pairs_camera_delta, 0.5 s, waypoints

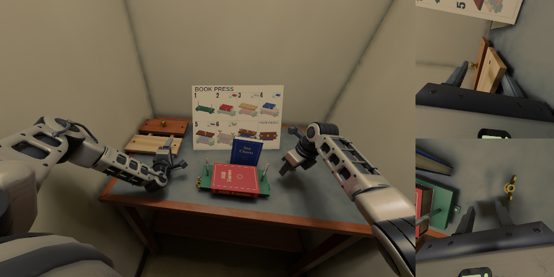R 308 120 612, -8 64 76, 90 -29 34, 44. L -165 42 721, 6 -51 86, -1 86 51, 70. Base. Head 26 40. Camera 542, 0 -77 -64

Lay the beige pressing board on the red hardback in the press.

L: position x=-1 y=+0 z=+0 grip=-70 | base forward=+0 left=+0 turn_left=+0.0
